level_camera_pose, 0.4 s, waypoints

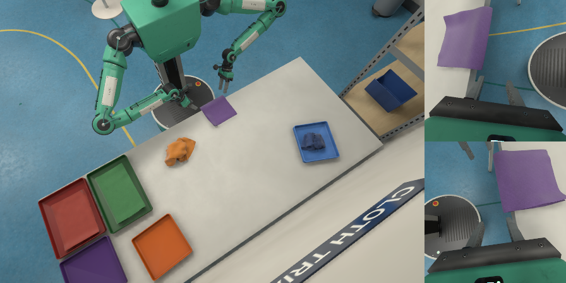R -135 1221 698, 49 87 10, 52 -20 -83, 50. L 49 1247 823, -18 78 -60, -46 47 75, 51. Base. Camera 2015, -1 94 35, 100 1 0
R466805425549587510552480417050 L512812456482578440454547575051 B500500500

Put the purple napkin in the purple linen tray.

R466812426560580493548458423050 L512814456490568427460564565054
